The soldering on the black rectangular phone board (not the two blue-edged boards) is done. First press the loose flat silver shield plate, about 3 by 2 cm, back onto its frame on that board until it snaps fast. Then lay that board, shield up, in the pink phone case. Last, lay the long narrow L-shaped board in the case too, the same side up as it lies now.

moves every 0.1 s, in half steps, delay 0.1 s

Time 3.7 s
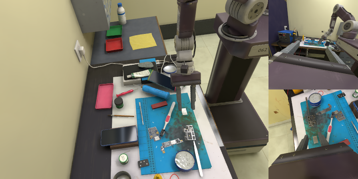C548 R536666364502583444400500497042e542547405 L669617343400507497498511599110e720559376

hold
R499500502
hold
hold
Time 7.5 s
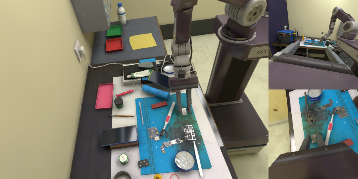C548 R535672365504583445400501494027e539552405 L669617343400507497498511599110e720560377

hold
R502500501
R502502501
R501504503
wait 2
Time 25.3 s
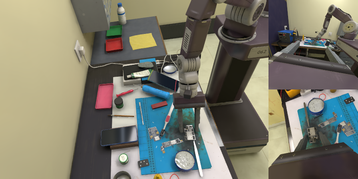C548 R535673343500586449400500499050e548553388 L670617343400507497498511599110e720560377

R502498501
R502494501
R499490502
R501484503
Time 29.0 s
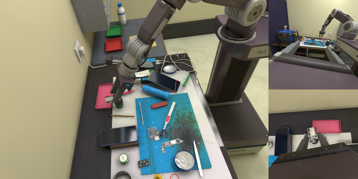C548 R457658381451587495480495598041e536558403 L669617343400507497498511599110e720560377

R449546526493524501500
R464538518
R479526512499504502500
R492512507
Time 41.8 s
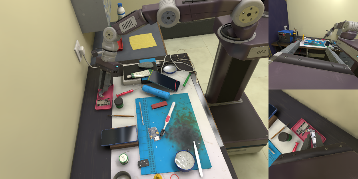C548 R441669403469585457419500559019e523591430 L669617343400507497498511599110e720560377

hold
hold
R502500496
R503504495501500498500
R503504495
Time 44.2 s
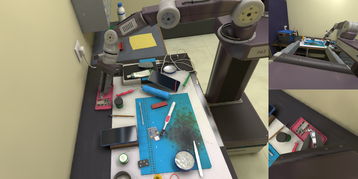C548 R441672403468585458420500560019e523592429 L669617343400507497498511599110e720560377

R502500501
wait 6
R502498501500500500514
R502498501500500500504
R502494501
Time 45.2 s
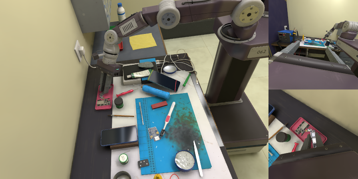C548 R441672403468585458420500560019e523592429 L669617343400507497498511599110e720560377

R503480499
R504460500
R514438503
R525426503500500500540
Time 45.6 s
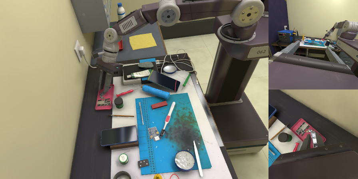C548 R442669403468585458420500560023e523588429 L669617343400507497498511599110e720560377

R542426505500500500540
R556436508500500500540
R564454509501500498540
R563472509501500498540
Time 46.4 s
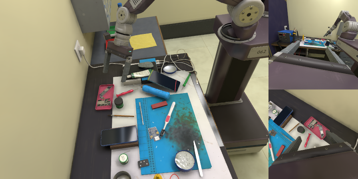C548 R459650405468585458420500560103e533556430 L669617343400507497498511599110e720560377

hold
hold
hold
hold
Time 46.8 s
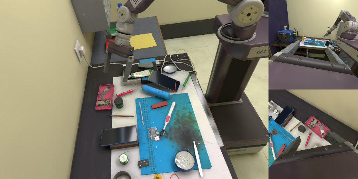C548 R460650405468585457420500560110e533555431 L669617343400507497498511599110e720560377

hold
hold
hold
hold
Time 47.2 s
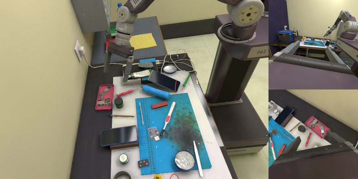C548 R460650405468585457420500560110e533555431 L669617343400507497498511599110e720560377

hold
hold
hold
hold
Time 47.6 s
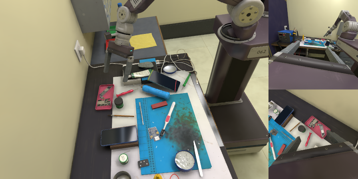C548 R460650405468585457420500560110e533555431 L669617343400507497498511599110e720560377

done
